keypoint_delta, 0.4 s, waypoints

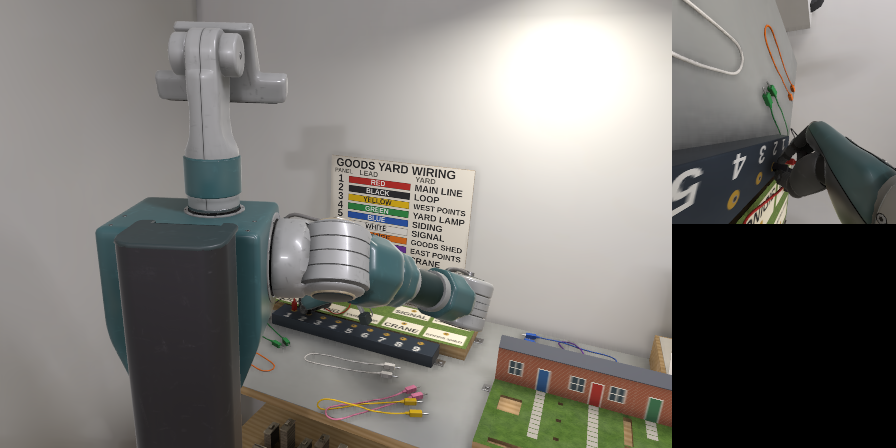R -56 626 1230, -23 69 69, -95 0 -31, 1, tips 12 35 124, 16 57 126, 7 45 63, -10 43 56, -22 41 51. Camera 675, 1 30 95, 100 -2 0

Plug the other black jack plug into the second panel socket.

R501502503505500500496500497t500496500i500503499m500499501r500500500l501499501
